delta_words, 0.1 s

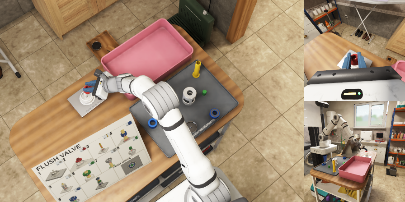R -305 1517 684, -80 58 19, 23 1 97, 19. Base. Camera 1654, -1 93 38, 100 2 0

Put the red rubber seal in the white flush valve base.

R left 12 down 7 away 2 tipaway 0 close 18 B500500500
